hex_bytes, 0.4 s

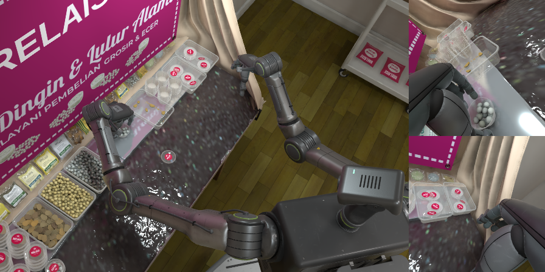R 356 1364 1138, -8 100 -3, -18 2 98, 114, tips 18 -13 147, 25 124 148, 5 125 149, -15 125 145, -33 123 122. L -88 1527 959, 1 100 -1, -60 0 -80, 41, tips 18 -15 148, 18 -96 149, 8 -52 88, -12 -48 79, -26 -46 71. Camera 2327, 13 84 53, 99 -16 0

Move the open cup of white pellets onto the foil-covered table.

8008008008008008000008008008008008008008008008008008008008008008007FF800812800800800A68800800800800800800800800800800800800800800800
